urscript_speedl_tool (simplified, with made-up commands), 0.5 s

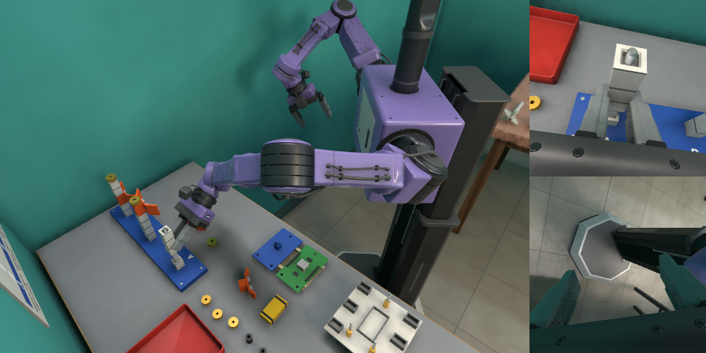R 149 566 983, 48 87 -4, 84 -48 -25, 94. L -275 646 516, -58 55 -60, -72 0 70, 23. Base. Camera 758, -4 64 77, 100 6 0

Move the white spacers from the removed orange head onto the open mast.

right: speedl(in_tool([0.000, 0.000, 0.000, 0.00, 0.00, 0.00]), a=5)
right: rq_move(0)
left: speedl(in_tool([-0.047, 0.000, 0.031, 0.00, 0.00, 0.00]), a=5)
left: rq_move(255)
set_base([0.000, 0.000, 0.000])
